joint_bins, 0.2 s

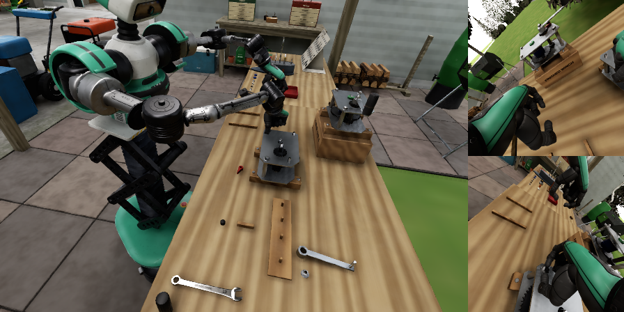R joints 90 13 -82 67 102 -62 -36, 542 95 961, 0 0 -100, 8 100 0, 4, tips 17 32 108, 19 59 107, 6 44 71, -10 41 63, -21 40 57. L joints 88 75 -74 120 60 -79 61, 501 300 1023, 0 0 -100, -97 -26 0, 16, tips 17 -25 106, 17 -68 107, 6 -43 74, -10 -40 66, -21 -39 60. Torso joints 256. Base. Camera 662 -687 1447, -24 74 -62, 93 35 5

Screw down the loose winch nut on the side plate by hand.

128 128 128 128 128 128 128 14 128 123 129 127 133 130 128 128 128 128 128 128 128 128 128 128 128 128 128 128 128 128 43 128 128 128 128 128 128 128 128 128 128 128 128 128 128 128 128 128 128 128
